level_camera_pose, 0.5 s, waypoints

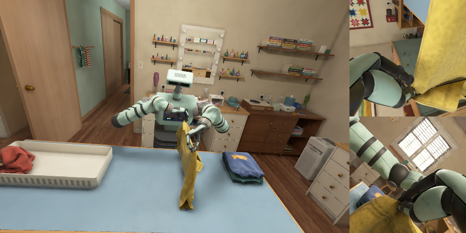R 108 408 874, 50 86 4, 86 -50 7, 0, tips 15 42 102, 19 49 107, 4 43 105. L 133 406 574, 11 70 -70, 98 4 19, 0, tips 12 -42 101, 19 -46 106, 2 -42 103. Base. Camera 1514, 5 41 91, 99 -11 0
R527602468550586504586450507000t500500500i500500500m500500500 L533602393511570430598504519000t500500500i500500500m500500500 B500500500

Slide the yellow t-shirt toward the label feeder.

R529602469551586504586449507000t504531478i496469482m500488492 L535602394t506472481i496527484m502509494 B500494500
